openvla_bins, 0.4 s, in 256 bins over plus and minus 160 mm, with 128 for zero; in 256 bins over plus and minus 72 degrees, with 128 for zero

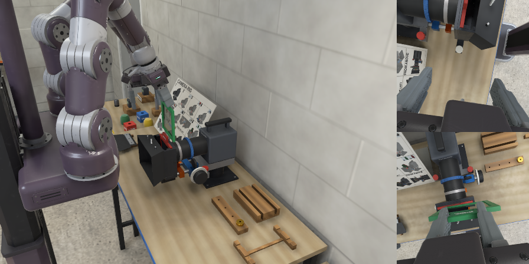R -107 -110 1116, 34 74 58, 41 44 -80, 43. L -208 -112 1318, 14 98 17, -90 19 -38, 94. Base. Camera 823, 1 -88 -47

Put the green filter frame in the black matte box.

107 144 155 127 127 126 82 128 128 128 128 128 128 255 128 128 128
